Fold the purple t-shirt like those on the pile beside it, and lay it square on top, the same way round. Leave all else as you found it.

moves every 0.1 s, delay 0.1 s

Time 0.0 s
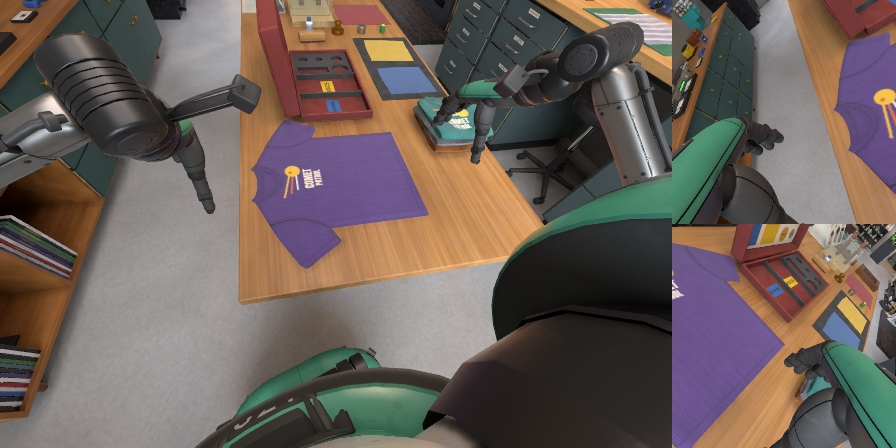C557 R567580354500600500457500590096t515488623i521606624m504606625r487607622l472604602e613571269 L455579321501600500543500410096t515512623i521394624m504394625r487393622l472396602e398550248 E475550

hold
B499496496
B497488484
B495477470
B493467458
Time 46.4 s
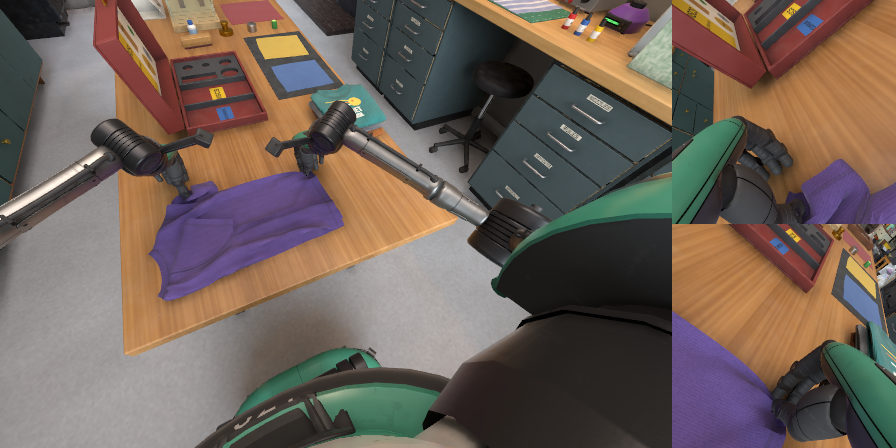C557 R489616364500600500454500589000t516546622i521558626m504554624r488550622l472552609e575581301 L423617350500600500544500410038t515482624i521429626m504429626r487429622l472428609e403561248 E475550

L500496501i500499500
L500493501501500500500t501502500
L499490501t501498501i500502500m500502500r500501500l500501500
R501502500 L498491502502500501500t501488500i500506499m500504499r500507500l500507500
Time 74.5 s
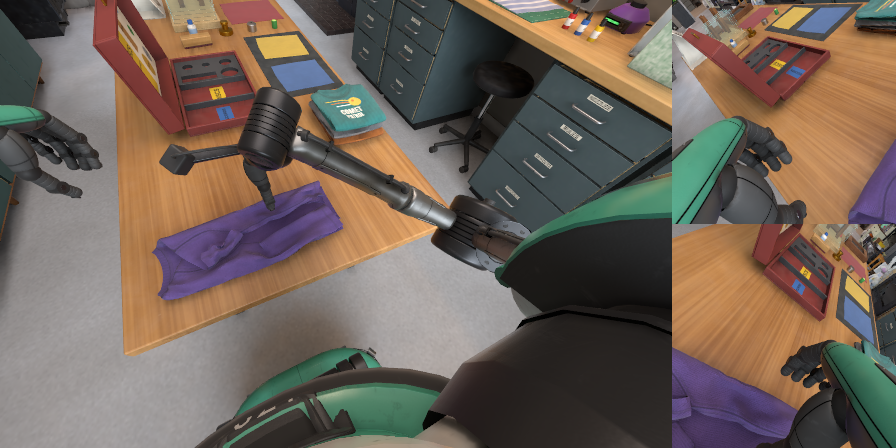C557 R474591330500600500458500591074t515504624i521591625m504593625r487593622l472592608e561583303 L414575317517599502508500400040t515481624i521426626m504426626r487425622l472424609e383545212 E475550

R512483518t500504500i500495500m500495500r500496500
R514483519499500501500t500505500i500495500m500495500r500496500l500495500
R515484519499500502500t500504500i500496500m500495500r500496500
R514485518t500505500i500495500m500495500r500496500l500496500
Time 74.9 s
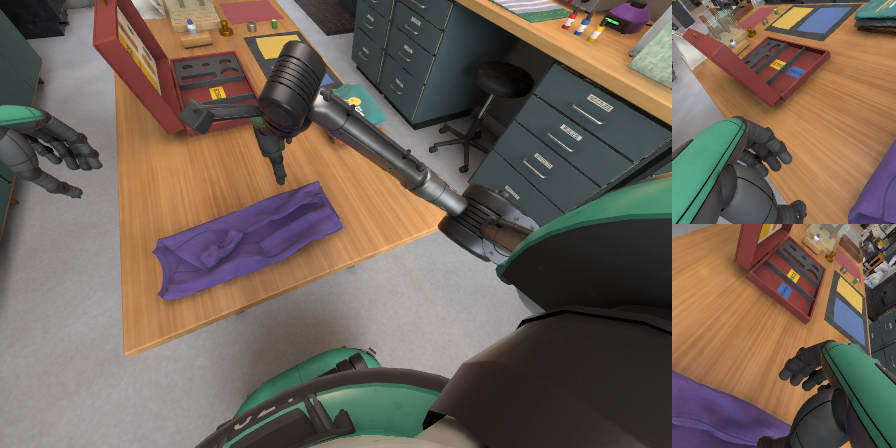C557 R479584338498600499458500591062t515509624i521584625m504587625r487588622l472586609e564579306 L414575317517599502508500400040t515481624i521426626m504426626r487425622l472424609e383545212 E475550

R513487516500500501500t500504500m500495500r500495500
R510490512500500501500t500504500i500495500m500495500r500495500l500495500
R507493508500500501500t500504500m500495500r500495500
R504496505t500504500m500499500r500495500
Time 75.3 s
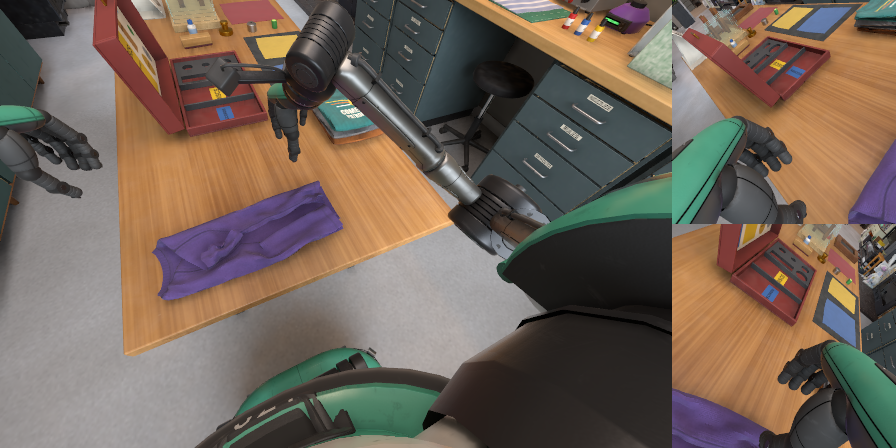C557 R485579345496600498458500591051t515514624i521579625m504581625r487583622l472582609e568577307 L414575317517599502508500400040t515481624i521426626m504426626r487425622l472424609e383545212 E475550

Rt501515498i500492499m500497499
Rt500502500i500498500m500499500
Rt500497500i500501500
hold
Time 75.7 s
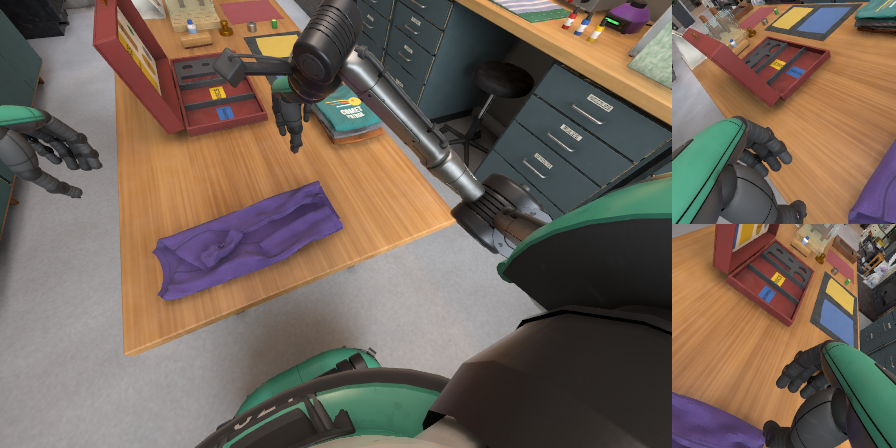C557 R486578347495600498458500591036t516524623i521573625m504577625r487578622l472579609e568577308 L414576317517599502508500400040t515481624i521426626m504426626r487425622l472424609e383545212 E475550

E506500
E524501
E552502
E583502
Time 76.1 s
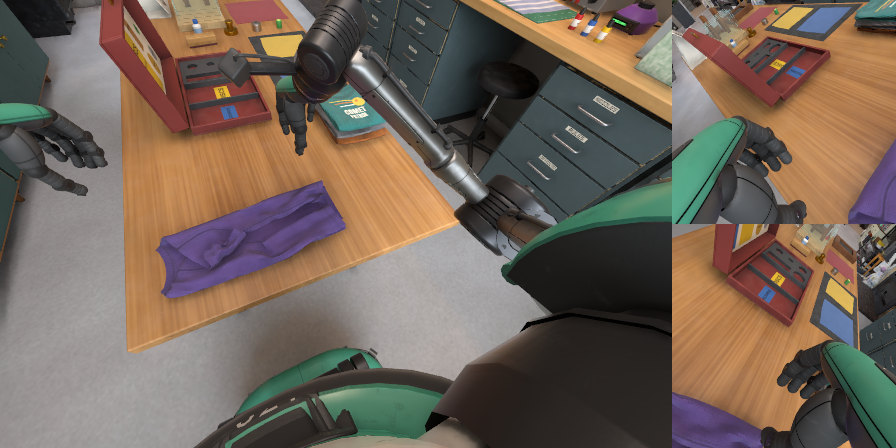C557 R489578347495600498460500592045t515517624i521577625m504577625r487578622l472579609e570577306 L417575319517599501505500400040t515481624i521426626m504426626r487425622l472424609e382545215 E476550

E612503
E635504
E651504
E658504
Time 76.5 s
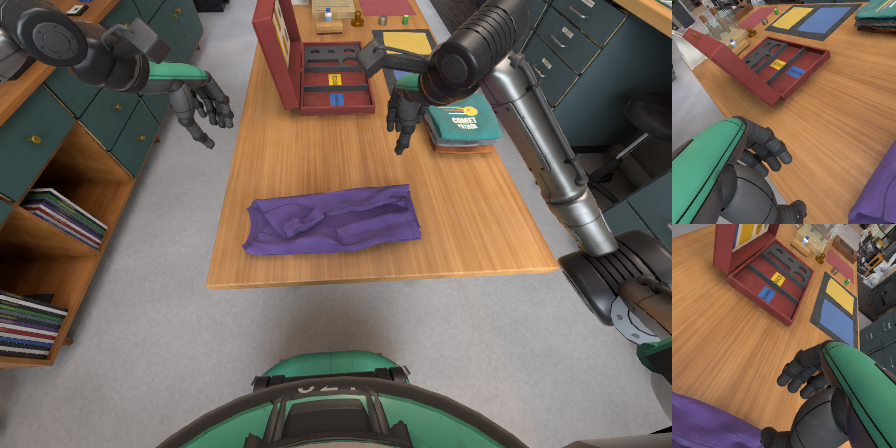C558 R538577343495600500502500600046t515517624i521577625m504577625r487578622l472579609e595576272 L461575347516599494464500407040t515481624i521426626m504426626r487425622l472424609e387545267 E501550

E657504
E646504
E627504
E601503
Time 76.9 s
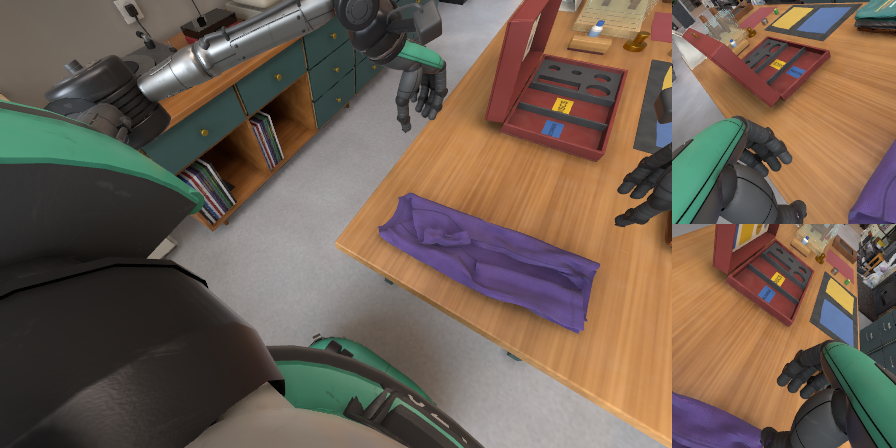C557 R601578297496600503564500577046t515517624i521577625m504577625r487578622l472579609e601577206 L543576349509599485413500450040t515481624i521426626m504426626r487425622l472424609e435545332 E540551

E570502
hold
hold
hold
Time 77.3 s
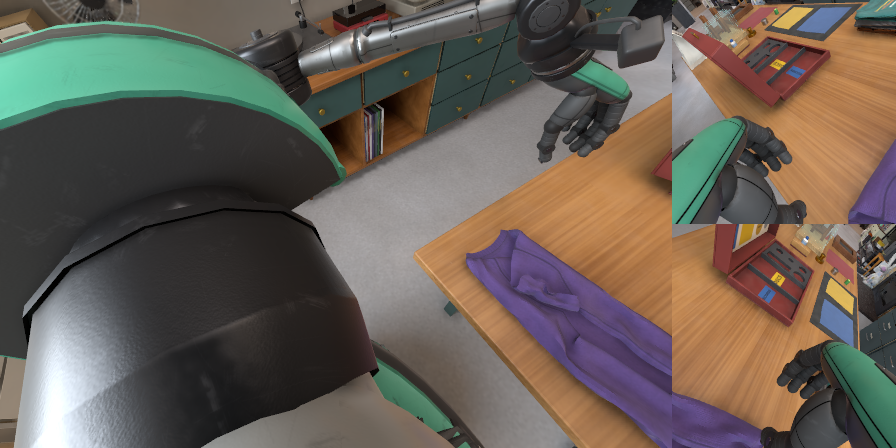C555 R618579258498600504587500549046t515517624i521577625m504577625r487578622l472579609e585578173 L582577327503599483401500484040t515481624i521426626m504426626r487425622l472424609e475546350 E561552

hold
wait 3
E496500
E478501
E449502
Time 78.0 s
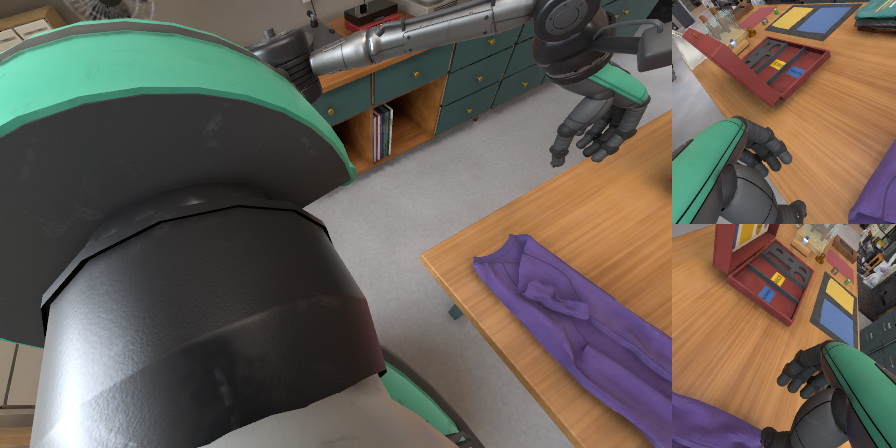C555 R618579256498600504588500548046t515517624i521577625m504577625r487578622l472579609e584578171 L584577326503599483401500486040t515481624i521426626m504426626r487425622l472424609e477546351 E562552

E415503
R500499500 E385504
E365504
E356504
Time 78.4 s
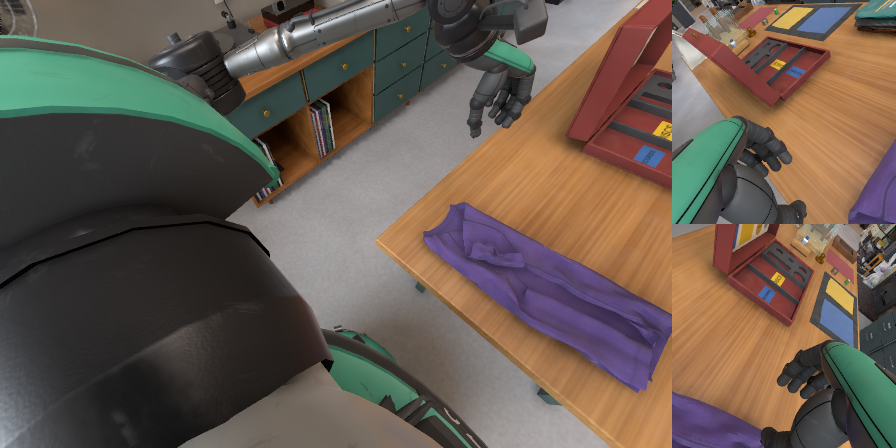C558 R605578290497600503570500572046t515517624i521577625m504577625r487578622l472579609e598577199 L552576346508599485410500457040t515481624i521426626m504426626r487425622l472424609e443545337 E544553

E359504
E373504
E399503
E434502
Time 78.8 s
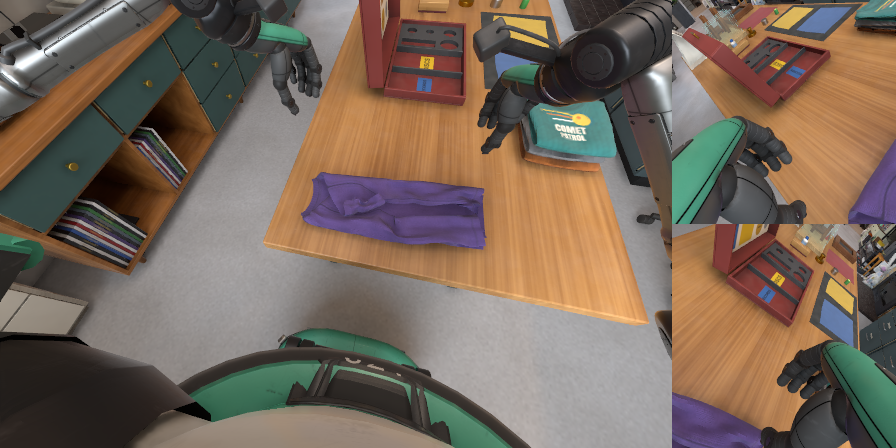C562 R554576338495600501516500599046t515517624i521577625m504577625r487578622l472579609e600575259 L478574353515599492451500413040t515481624i521426626m504426626r487425622l472424609e393544284 E509554

hold
hold
hold
hold
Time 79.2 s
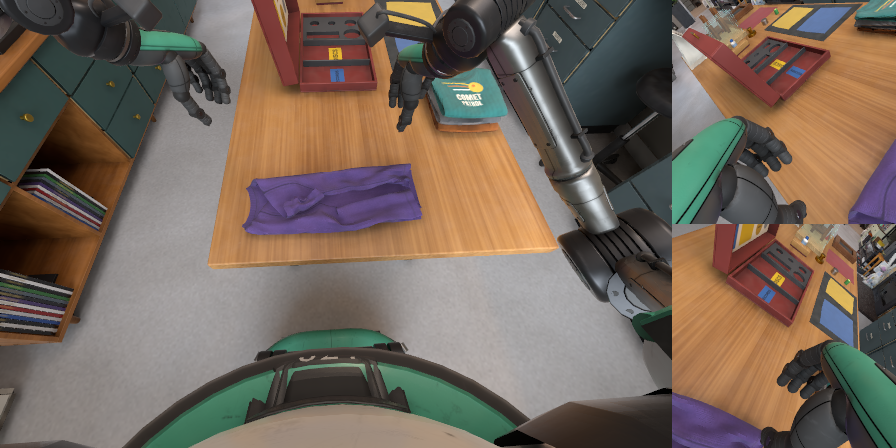C562 R529576346495600500494500600046t515517624i521577625m504577625r487578622l472579609e592575280 L452574345517599495471500404040t515481624i521426626m504426626r487425622l472424609e384544259 E496554

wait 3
B500501497
B499506491
B497512483
B496518474
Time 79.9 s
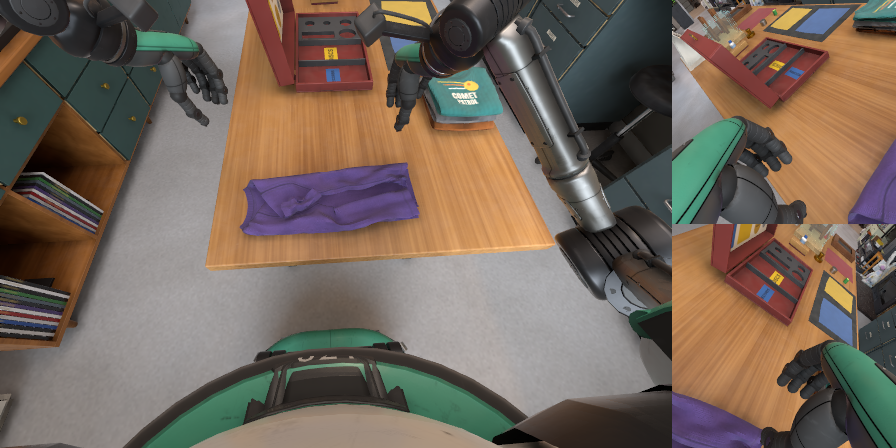C562 R529576346495600500493500600046t515517624i521577625m504577625r487578622l472579609e591575280 L451574344516599495472500404040t515481624i521426626m504426626r487425622l472424609e383544258 E496554

B496524466
B495529458
B494534450
B493539444
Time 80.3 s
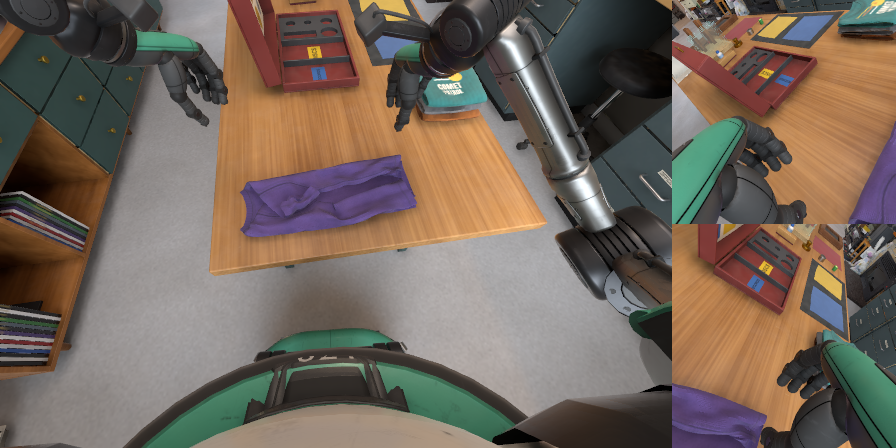C562 R529576347495600500493500600046t515517624i521577625m504577625r487578622l472579609e591575280 L451574344516599495472500404040t515481624i521426626m504426626r487425622l472424609e384544258 E496554

B493544438
B493547432
B493550427
B492553424
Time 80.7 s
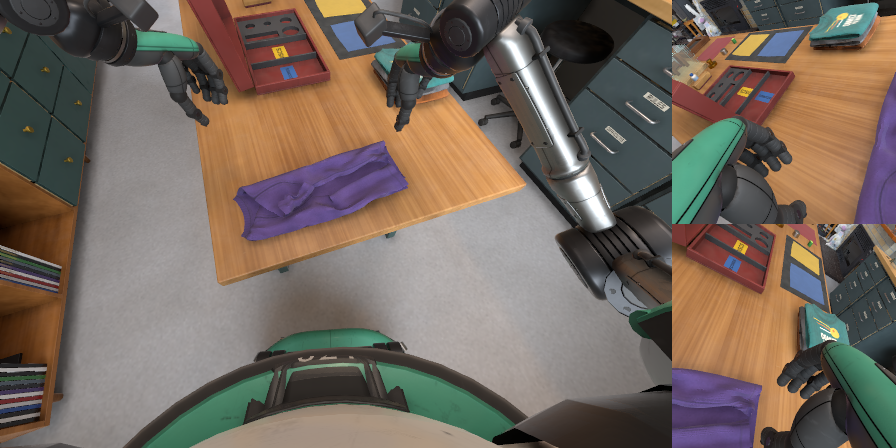C562 R529576347495600500493500600046t515517624i521577625m504577625r487578622l472579609e591575281 L451574344516599495472500404040t515481624i521426626m504426626r487425622l472424609e384544258 E496554

B492555422
B492556420
B492556420
B492556420
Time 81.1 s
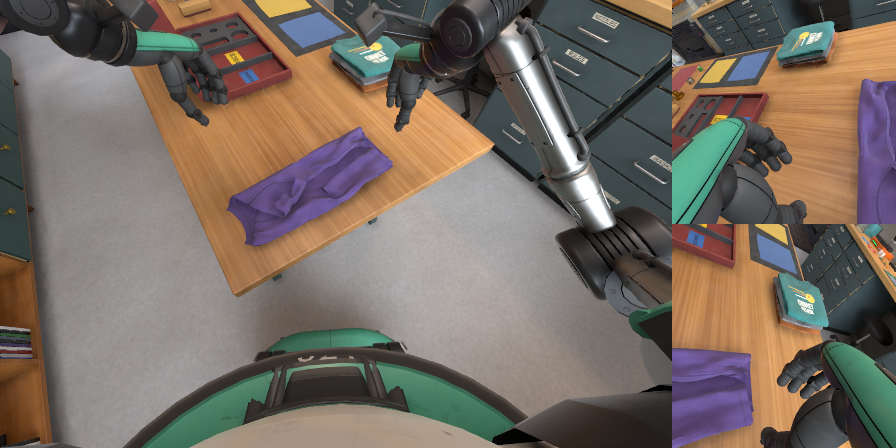C562 R529576347495600500493500600046t515517624i521577625m504577625r487578622l472579609e591575281 L451574344516599495472500404040t515481624i521426626m504426626r487425622l472424609e384544258 E496554

B492555421
B492554423
B493551427
B493548431
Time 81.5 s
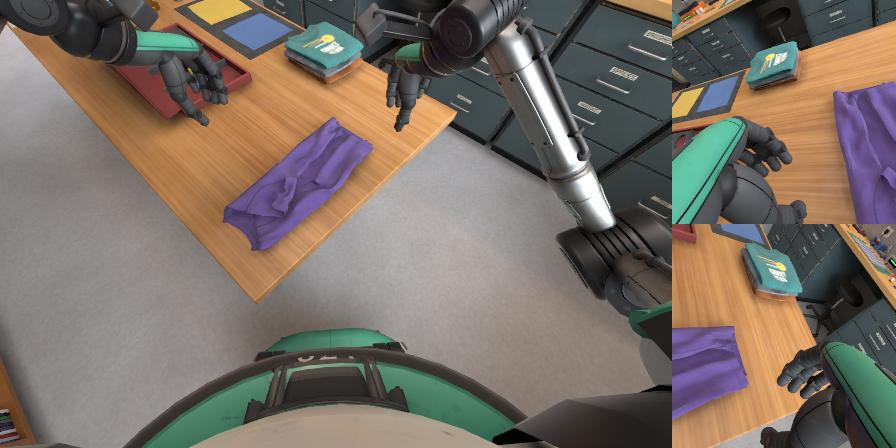C562 R529576347495600500493500600046t515517624i521577625m504577625r487578622l472579609e592575281 L451574344517599495472500404040t515481624i521426626m504426626r487425622l472424609e384544258 E496554

B493545435
B493541441
B494536448
B494531455
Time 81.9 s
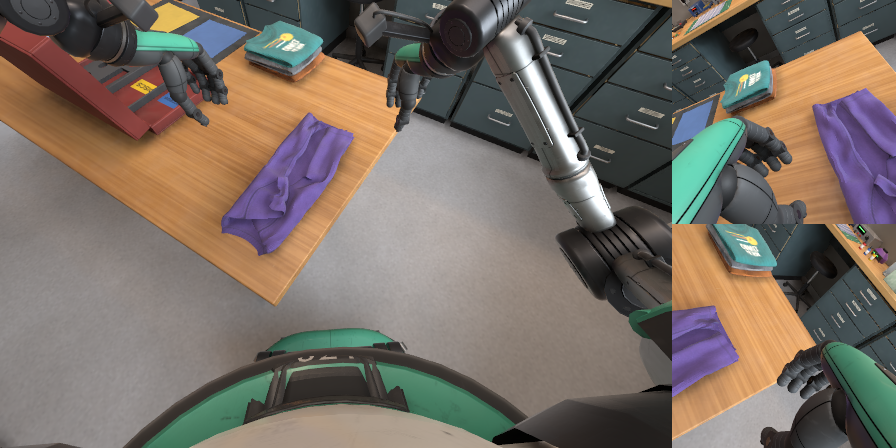C562 R529576347495600500493500600046t515517624i521577625m504577625r487578622l472579609e592575280 L451574344517598495472500404040t515481624i521426626m504426626r487425622l472424609e384544258 E496554

B495526463
B496520471
B498514480
B499508489
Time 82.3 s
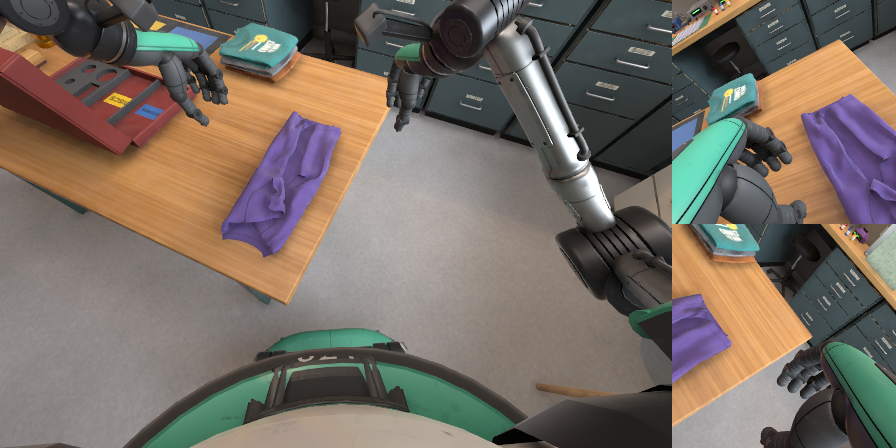C562 R529576347495600500493500600046t515517624i521577625m504577625r487578622l472579609e592575281 L451574344517598495472500404040t515481624i521426626m504426626r487425622l472424609e385544258 E496554

hold
hold
hold
hold
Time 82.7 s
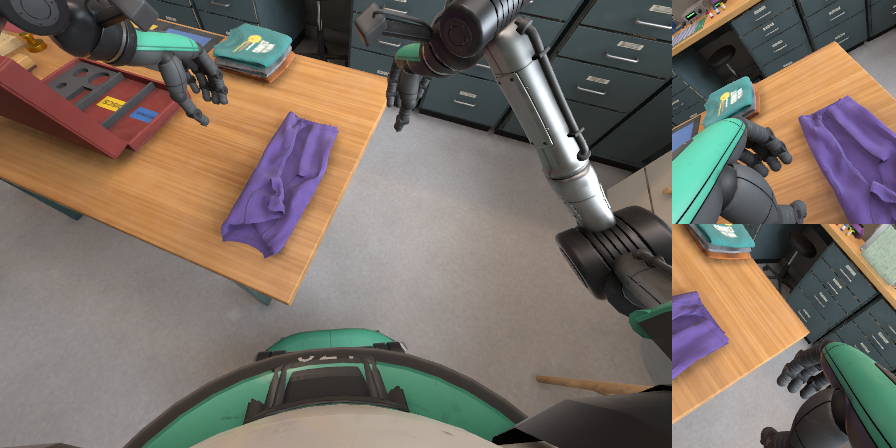C562 R529576347495600500493500600046t515517624i521577625m504577625r487578622l472579609e592575280 L451574344517599495472500404040t515481624i521426626m504426626r487425622l472424609e384544258 E496554

hold
B501501497
B503502484
B505504467
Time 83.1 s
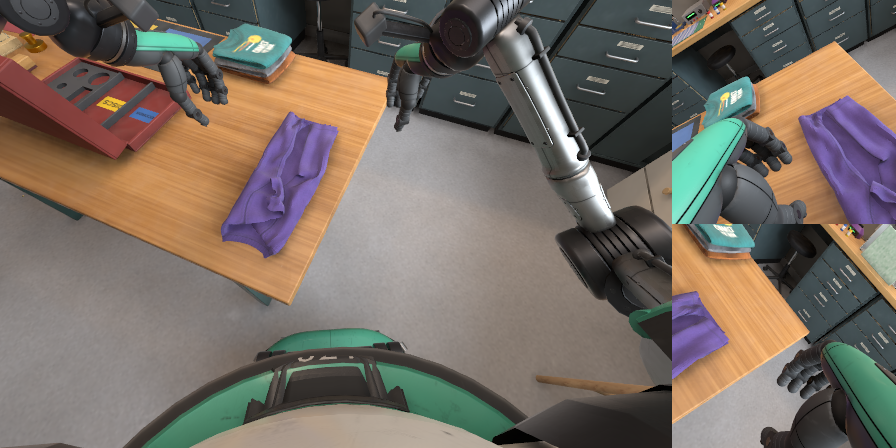C562 R529576347495600500493500600046t515517624i521577625m504577625r487578622l472579609e592575281 L451574344517599495472500404040t515481624i521426626m504426626r487425622l472424609e384544258 E496554

B507506456
B507507455
B505505465
B503503482
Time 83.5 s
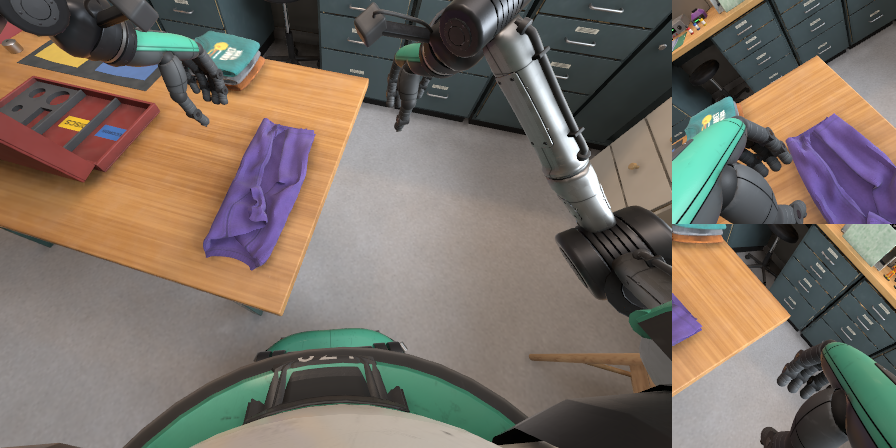C562 R529576346495600500493500600046t515517624i521577625m504577625r487578622l472579609e591575280 L451574344517599495472500404040t515481624i521426626m504426626r487425622l472424609e384544258 E496554

hold
hold
hold
hold
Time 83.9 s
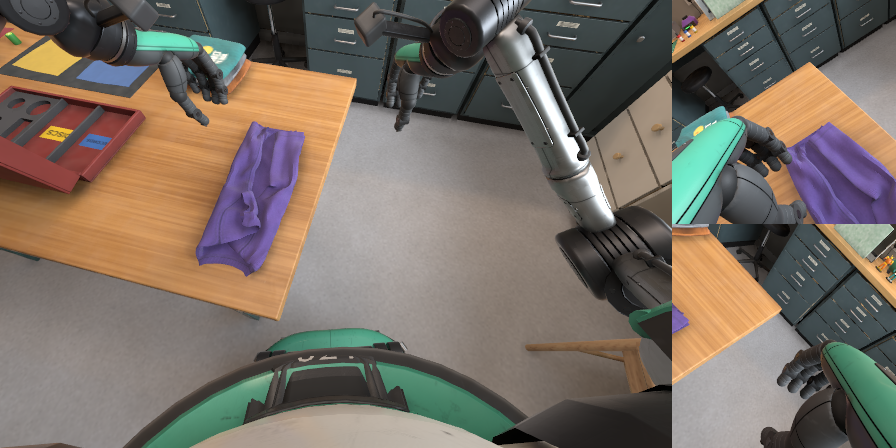C562 R529576347495600500493500600046t515517624i521577625m504577625r487578622l472579609e592575280 L451574344517599495472500404040t515481624i521426626m504426626r487425622l472424609e384544258 E496554

R497501501t500501500m500499500r500499500 L500501502
R494501503500499501500t500504500i500498500r500498500l500499500 L499502504500501500500
R489503505500498502500t500501500i500499500m500498500 L498504507500503499500
R485505508500498502500t500504500i500498500m500499500 L498506510499503499500t500499500m500501500r500501500
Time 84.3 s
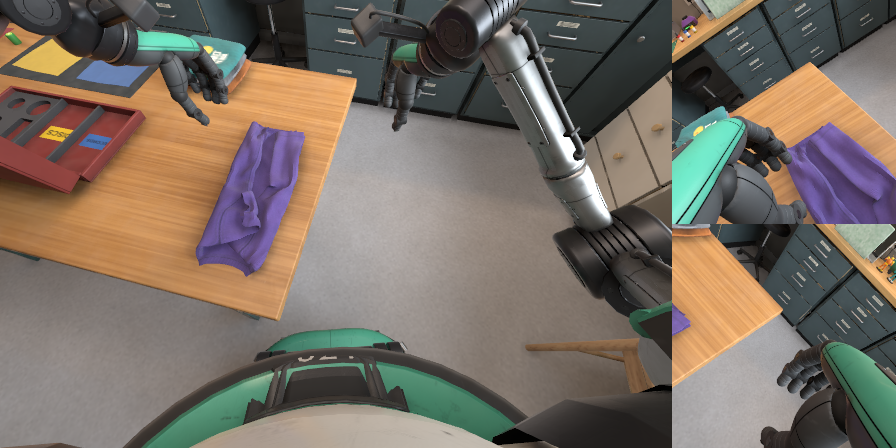C562 R527577347495600500493500600044t515518624i521576625m504577625r487577622l472579609e591575281 L451575345516599495471500404040t515481624i521426626m504426626r487425622l472424609e384544259 E496554

R481506510500498502500t500499500m500499500 L498508514499504499500
R477507511499497503500t500504500i500498500r500499500l500499500 L498509516500505498500
R475508513499496504500t500499500i501500500m500499500 L498510518500505498500
R474508514500496504500t500503500i500499500r500499500l500499500 L497511519499506498500i500501500
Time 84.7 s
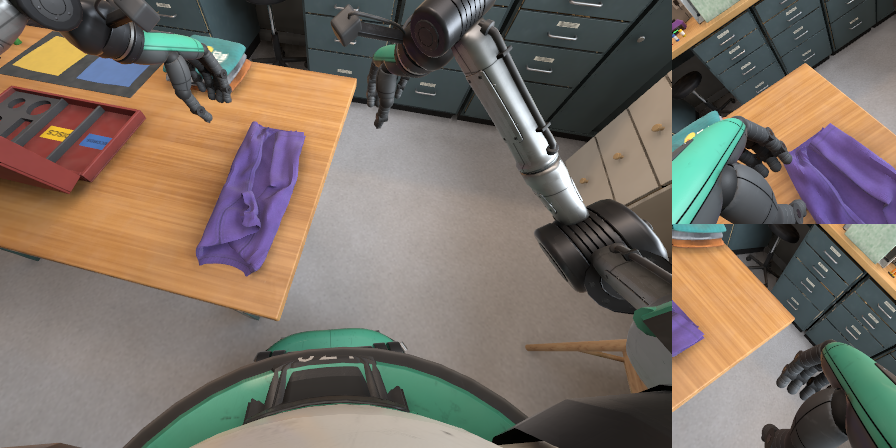C562 R519579351491600498489501599041t515520624i521574625m504576625r487576622l472578609e585576283 L450578351518598493465500406039t515480624i521426626m504426626r487426622l472424609e387546262 E496554

R472509514500496504500t500499500m500499500 L498512519499506498500
R472510514500496504500m500498500r500499500l500499500 L498513519499506498500
R473510514500496504500t500503500i500498500m500499500 L499513518500506498500
R475510513500496504500t500501500i500499500m500499500r500498500l500498500 L500512518500506498500m500501500l500501500
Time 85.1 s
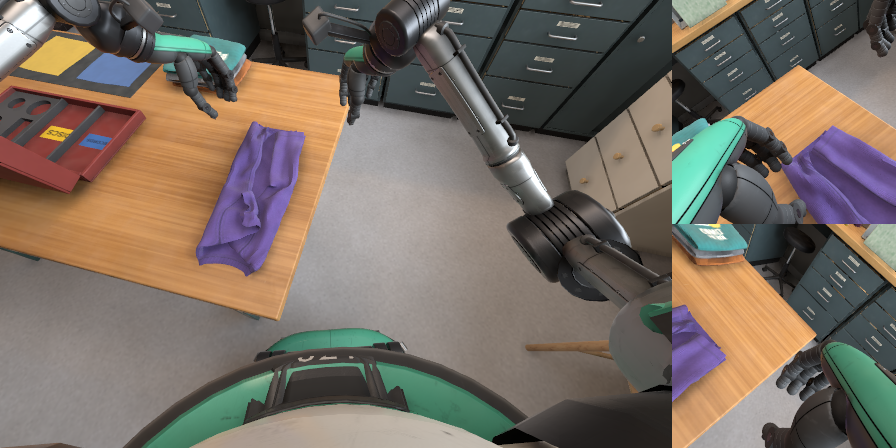C562 R507583357486599496482501598039t515520624i521573625m504574625r487575622l472577609e577576287 L449583359521597489456499410038t515480624i521427626m504426626r487426622l472424609e392549268 E496554

R478510512500497504500t500504500i500499500 L500511516500506499500
R480510511501497504500t500499500 L501511514500505499500
R482510510501498503500 L503511512500503499500
R483511509500499502500i500501500 L504512511
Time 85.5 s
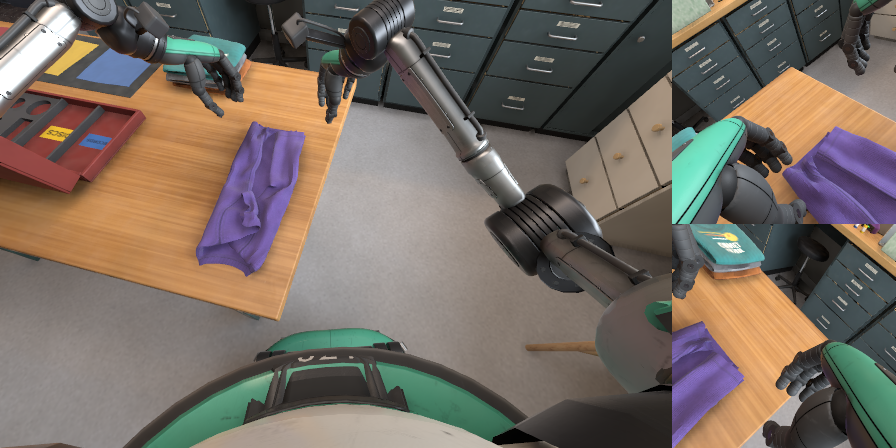C562 R496587362481598495477501597035t515523624i521572625m504573625r487573622l472575609e570576289 L449589366522597487449500414038t515480624i521427626m504427626r487426622l472425609e398552274 E496554

R484512510500500502500 L504513511
R484514510501500502500e494495505 L505514512500500500500
R484514510501500502500e497492507 L506514512
R485514510501500502500e493494505 L506514511501501500500
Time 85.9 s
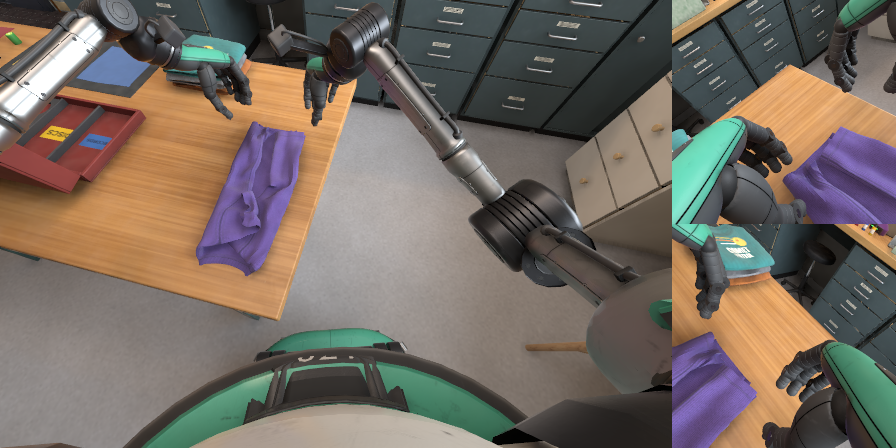C562 R488593367478597494475500597037t515521624i521573625m504573625r487573622l472575609e565575291 L451595372523596486447500415038t515480624i521427626m504427626r487426622l472425609e403554278 E496554

R485515509e489498503 L506515510
R486515509500499502500 L506515509
R487514508 L506513509501500499500
R488512508501500502500 L506511508
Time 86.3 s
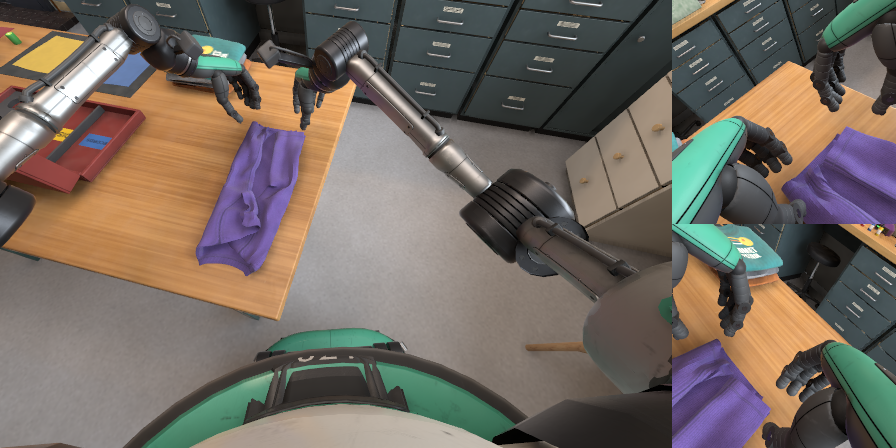C562 R481600371476597494474500597037t515521624i521573625m504573625r487573622l472575609e561573292 L454601376523596486447500415038t515480624i521427626m504427626r487426622l472425609e409555282 E496554

R490511506 L505510507500501500500
R492509504 L503509505
R495505503 L503506504
R496503502500500501500 L502504502
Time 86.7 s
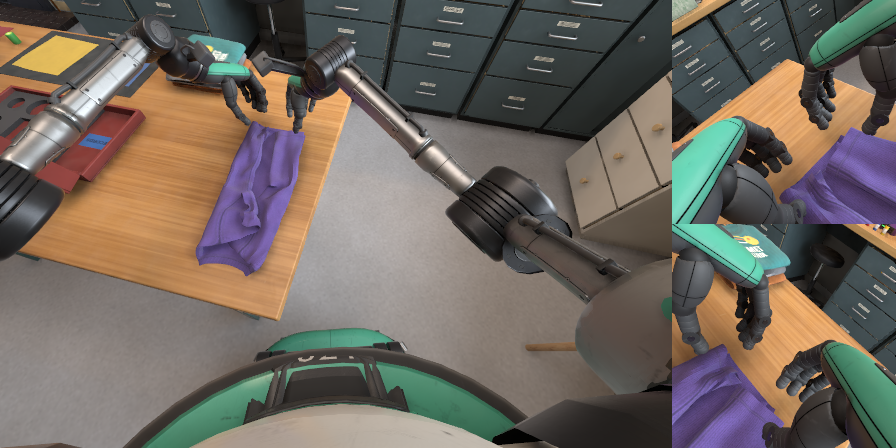C562 R476604374474596494474499597037t515521624i521573625m504573625r487573622l472575609e556573293 L456606379523596486446501416038t515480624i521427626m504427626r487426622l472425609e414556285 E496554

hold
L500500500
R501500500
hold
hold
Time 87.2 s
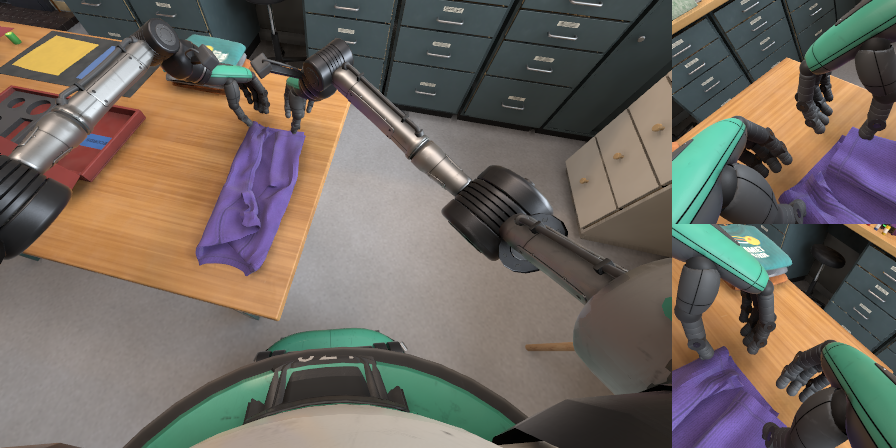C562 R475605374473596494474499597037t515521624i521573625m504573625r487573622l472575609e555572293 L457607380523596486446501416038t515480624i521427626m504427626r487426622l472425609e416556285 E496554

hold
hold
L499498499
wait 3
R500501500 L500501500
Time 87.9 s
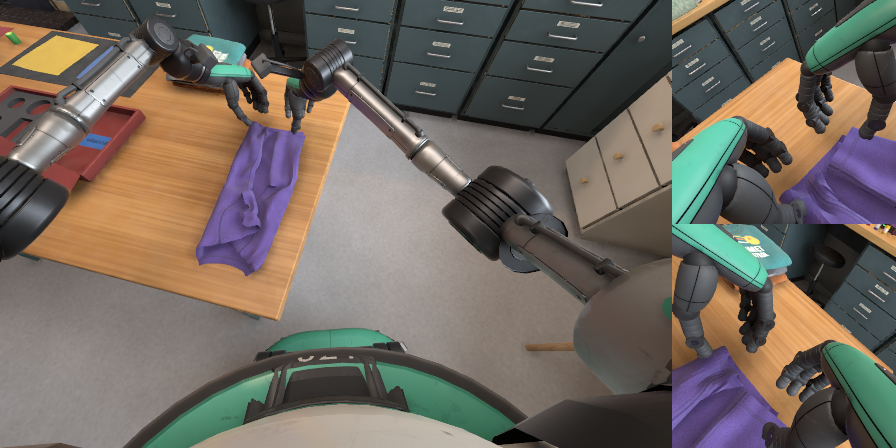C562 R475605374473596494474499597037t515521624i521573625m504573625r487573622l472575609e555572293 L456607380523596486446501416038t515480624i521427626m504427626r487426622l472425609e415556285 E496554

R500502500 L500503500
R500505500 L501505500
R500506500 L500506500
R500508500 L500508500
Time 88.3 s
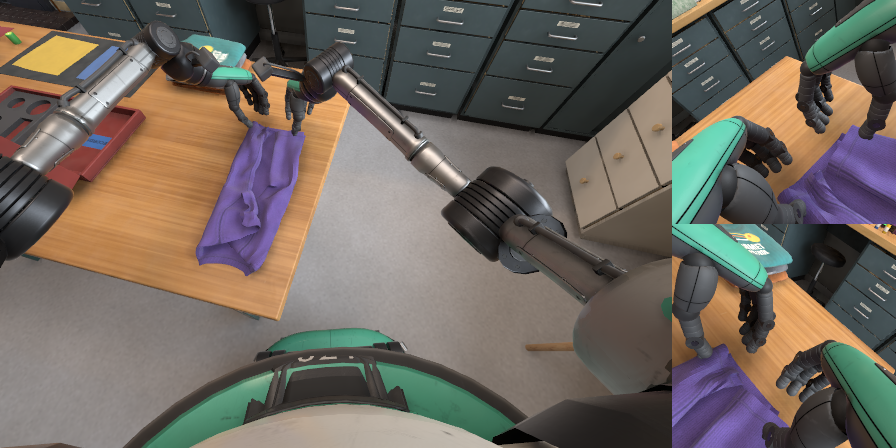C562 R475607375473596494474499597037t515521624i521573625m504573625r487573622l472575609e555573293 L456608380523596486446501416038t515480624i521427626m504427626r487426622l472425609e416557285 E496554

R500509500 L500509499
R500509499 L501509499
R500509499 L500509500
R500508500 L500508500
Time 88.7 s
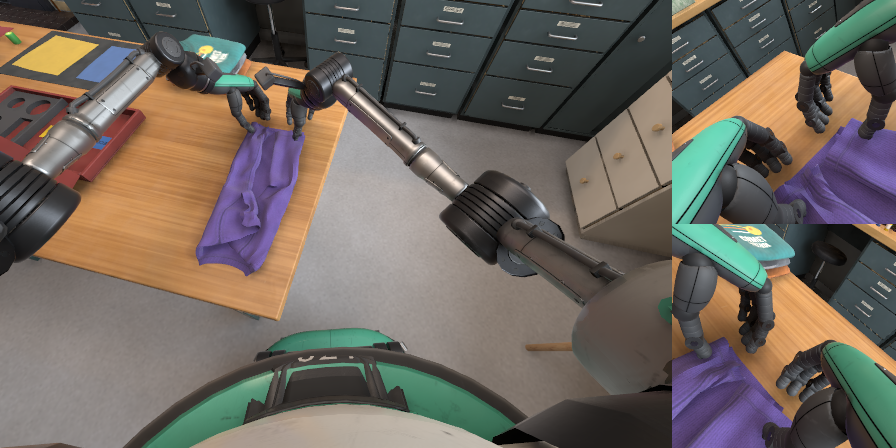C562 R475611375473596494474499597037t515521624i521573625m504573625r487573622l472575609e554574292 L457612380523596486446501416038t515480624i521427626m504427626r487426622l472425609e417558285 E496554

R500507500 L500507500
R500505500 L500505500
R500506499r500501500 L500504500
hold
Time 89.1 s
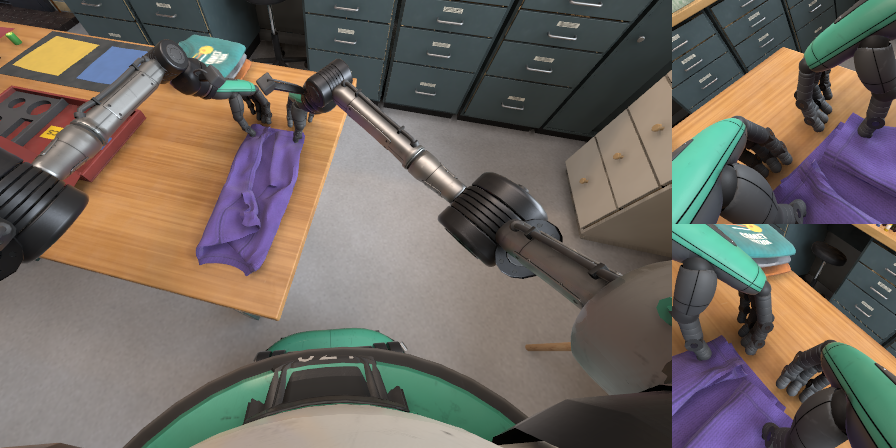C562 R475613375473596495474498597038t515521624i521573625m504573625r488572621l472575609e554574292 L456615380523596487446502416038t515480624i521427626m504427626r487426622l472425609e418559286 E496554

Lt500499500r500501500
Rt499500500r500501501
Rr500502501
Rt499502500i500498500m500498500r500499501l501498500 Lt500498500i500502500m500502500r500502500l500502500
R501505499t500503500i500499500m499500500r500496501l501495500 L499502499t500496499i500503499m500502499r500507500l500507500
R501505498t501512498i500494499m500498500 L499502498t500489498i500506499m500504499
R501505497t502524493i500488497m500494498r500495500 L499502498t501480495i500510497m500506498r500506500
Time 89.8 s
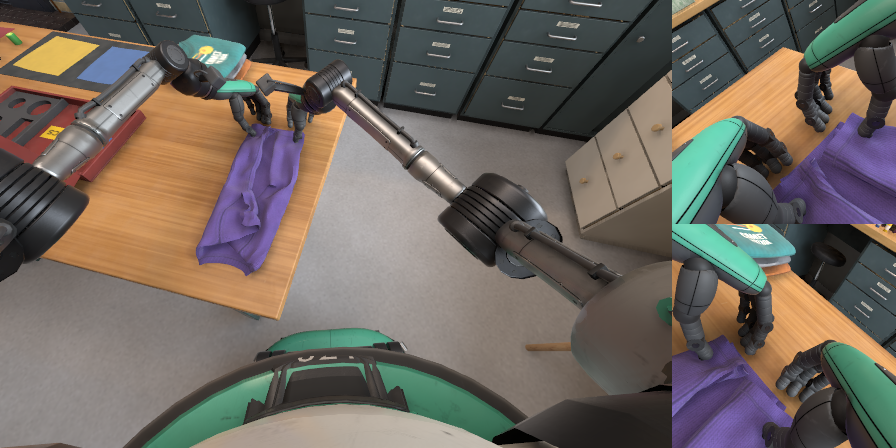C562 R475613375473596495474498597035t515522624i521572625m504572625r488572622l473573609e554574292 L456615380523596487446502416034t515478624i521429625m504429625r487428622l472427609e418559286 E496554

Rt502526492i500486497m500492498l500498500 L498502498t502478493i500512497m500506498l501502500
R501505497t502526489i499485496m500490498r500493500l500497500 L498502498t502477492i499513497m500508498r500504500l500503500
R501505496t501515495m500493499r500492500l500496500 L498502498t502483493i499511497m500507498r500505500l500504500
Rt501508498i500492498m500495499r499492500l500495500 L498502498t501490497m500506499r500506500l500504500
